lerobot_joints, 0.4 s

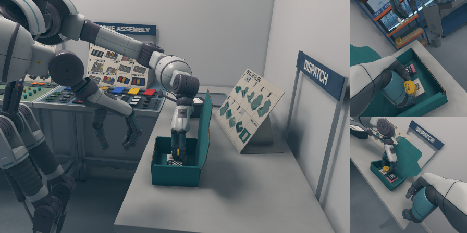R joints 64 107 -62 127 86 -35 7, 483 -492 1050, 0 0 -100, 95 32 0, 36, tips 21 30 153, 30 86 154, 6 86 154. L joints 87 14 -86 84 84 -52 -24, 653 -225 900, 0 0 -100, -3 100 0, 43, tips 22 -25 154, 30 -88 155, 6 -89 155. Torso joints 515. Base. Camera 672 -1303 1447, -3 93 -36, 100 5 4
{"right_j1.pos": 64.2, "right_j2.pos": 106.6, "right_j3.pos": -62.0, "right_j4.pos": 126.5, "right_j5.pos": 86.2, "right_j6.pos": -34.6, "right_j7.pos": 7.1, "right_grip.pos": 30, "right_thumb_x.pos": 21.3, "right_thumb_y.pos": 29.9, "right_thumb_z.pos": 153.3, "right_index_x.pos": 30.0, "right_index_y.pos": 85.8, "right_index_z.pos": 154.3, "right_middle_x.pos": 5.6, "right_middle_y.pos": 86.3, "right_middle_z.pos": 154.3, "left_j1.pos": 87.0, "left_j2.pos": 14.0, "left_j3.pos": -85.7, "left_j4.pos": 83.8, "left_j5.pos": 84.2, "left_j6.pos": -52.2, "left_j7.pos": -24.1, "left_grip.pos": 36, "left_thumb_x.pos": 22.0, "left_thumb_y.pos": -25.0, "left_thumb_z.pos": 153.7, "left_index_x.pos": 29.7, "left_index_y.pos": -88.0, "left_index_z.pos": 154.7, "left_middle_x.pos": 5.7, "left_middle_y.pos": -88.8, "left_middle_z.pos": 154.5, "t1.pos": 514.7, "forward.pos": 0.0, "left.pos": 0.0, "turn_left.pos": 0.0}

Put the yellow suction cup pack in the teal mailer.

{"right_j1.pos": 64.2, "right_j2.pos": 106.6, "right_j3.pos": -62.0, "right_j4.pos": 126.5, "right_j5.pos": 86.2, "right_j6.pos": -34.5, "right_j7.pos": 7.1, "right_grip.pos": 30, "right_thumb_x.pos": 21.7, "right_thumb_y.pos": 29.8, "right_thumb_z.pos": 153.3, "right_index_x.pos": 30.0, "right_index_y.pos": 85.8, "right_index_z.pos": 154.2, "right_middle_x.pos": 5.7, "right_middle_y.pos": 86.8, "right_middle_z.pos": 154.3, "left_j1.pos": 86.5, "left_j2.pos": 13.8, "left_j3.pos": -85.9, "left_j4.pos": 83.4, "left_j5.pos": 83.8, "left_j6.pos": -51.8, "left_j7.pos": -24.4, "left_grip.pos": 23, "left_thumb_x.pos": 22.8, "left_thumb_y.pos": -47.1, "left_thumb_z.pos": 149.4, "left_index_x.pos": 29.1, "left_index_y.pos": -74.3, "left_index_z.pos": 151.7, "left_middle_x.pos": 5.6, "left_middle_y.pos": -80.7, "left_middle_z.pos": 152.5, "t1.pos": 514.6, "forward.pos": 0.0, "left.pos": 0.0, "turn_left.pos": 0.0}
